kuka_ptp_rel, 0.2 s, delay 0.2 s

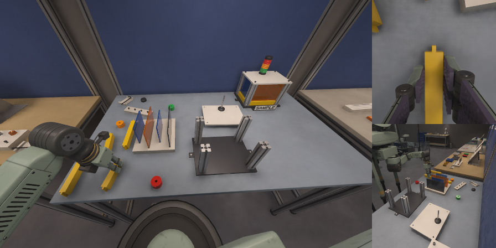R joints -105 89 73 134 81 90 -8, 535 191 37, 21 -8 -97, -38 -93 0, 21. Torso joints 618. Base. Camera 235 -22 500, 69 -19 -70, -27 -96 0

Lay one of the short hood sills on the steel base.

PTP_REL {A1 0.48, A2 1.61, A3 -2.95, A4 -1.16, A5 -2.99, A6 1.28, A7 -0.17}
GRIP(11.7)
